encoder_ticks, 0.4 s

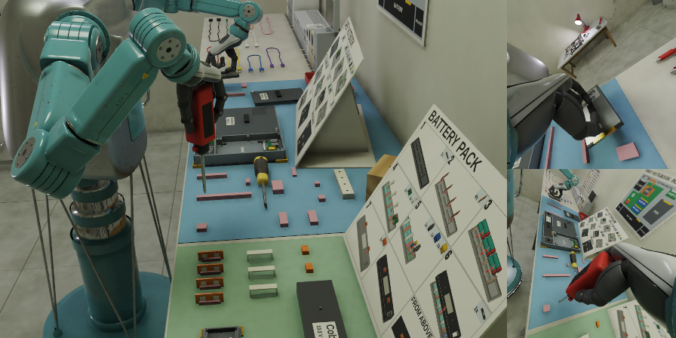R joints 3 63 48 118 111 -102 -23, 335 -395 239, -2 15 -99, 62 78 10, 35, tips 16 13 124, 21 63 126, 5 63 125. L joints 73 73 -74 91 101 -112 -149, 353 459 51, 0 0 -100, 98 20 0, 11, tips 17 -29 107, 17 -65 108, 7 -44 63. Torso joints 247. Base. Camera 402 -1372 624, 2 89 -45, 100 -4 -5
2079,2764,2599,3389,3314,884,1781,35,16,13,124,21,63,126,5,63,125,2883,2880,1203,3086,3194,770,358,11,17,-29,107,17,-65,108,7,-44,63,247,0,0,2048

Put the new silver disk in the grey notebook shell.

2080,2766,2600,3389,3315,884,1783,20,21,57,110,20,35,112,5,49,118,2880,2825,1217,3158,3221,779,479,0,18,-38,103,19,-58,104,7,-45,63,247,0,0,2048
